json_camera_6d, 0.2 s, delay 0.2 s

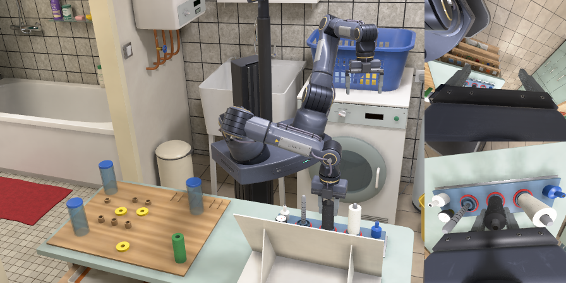R 393 234 1657, 8 88 47, 92 12 -37, 38. L 598 -200 1927, 5 96 28, 99 -1 -14, 110. Base. Camera 1125, -8 -88 -47
{"right": {"position": [0.393, 0.234, 1.657], "rotation": [0.379, -0.461, 0.803, 0.922, 0.116, -0.369], "gripper": 0.038}, "left": {"position": [0.598, -0.200, 1.927], "rotation": [0.134, -0.288, 0.948, 0.990, -0.012, -0.143], "gripper": 0.110}, "base": [0.000, 0.000, 0.000]}

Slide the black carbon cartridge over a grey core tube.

{"right": {"position": [0.394, 0.236, 1.658], "rotation": [0.379, -0.460, 0.803, 0.922, 0.117, -0.369], "gripper": 0.056}, "left": {"position": [0.598, -0.200, 1.927], "rotation": [0.134, -0.288, 0.948, 0.990, -0.012, -0.143], "gripper": 0.110}, "base": [0.000, 0.000, 0.000]}
